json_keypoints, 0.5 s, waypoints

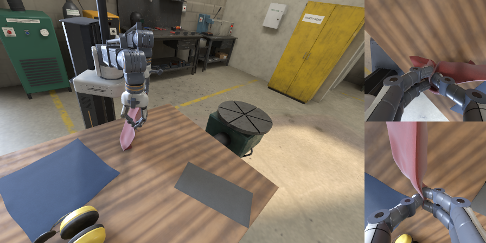R 340 -643 184, 1 -1 -100, 99 11 0, 0, tips 0 -11 144, 12 1 146, -12 1 146. L 318 -429 207, -1 0 -100, 9 -100 0, 0, tips 0 18 144, 12 5 144, -12 3 145. Camera 499 -1153 609, 3 80 -60, 99 7 14
{"right": {"points": [339.8, -642.8, 304.2, 330.4, -644.5, 184.2, 350.3, -642.3, 184.3], "thumb": [0.0, -11.4, 143.8], "index": [11.5, 1.4, 145.7], "middle": [-11.5, 1.3, 146.0]}, "left": {"points": [318.6, -428.6, 327.3, 318.8, -438.8, 207.4, 317.1, -418.9, 207.3], "thumb": [0.0, 17.8, 143.5], "index": [11.5, 4.6, 143.9], "middle": [-11.5, 2.9, 144.6]}}

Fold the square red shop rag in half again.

{"right": {"points": [401.1, -629.8, 255.3, 392.4, -632.9, 135.3, 412.3, -630.8, 135.4], "thumb": [0.0, 11.8, 130.3], "index": [11.5, -17.2, 135.0], "middle": [-11.5, -18.7, 134.3]}, "left": {"points": [383.8, -413.2, 271.2, 385.3, -427.2, 151.6, 384.2, -407.3, 150.9], "thumb": [0.0, -4.4, 132.7], "index": [11.5, 19.1, 135.1], "middle": [-11.5, 17.9, 135.4]}}
